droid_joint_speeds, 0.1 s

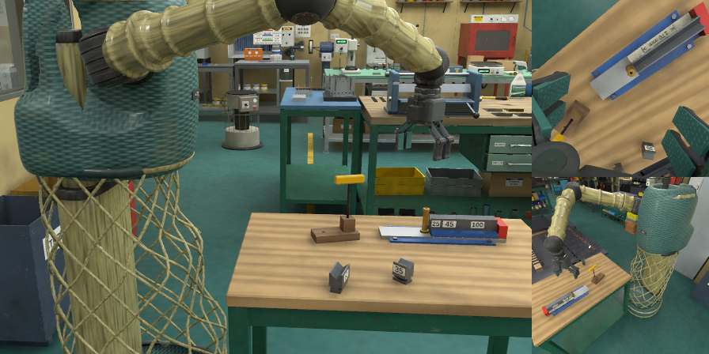R joints 108 25 61 89 108 70 14, 812 -44 230, -1 1 -100, 68 -73 -2, 112. Torso joints 786. Base. Camera 632 -1389 563, -16 94 -29, 99 17 -1

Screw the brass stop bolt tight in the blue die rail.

done
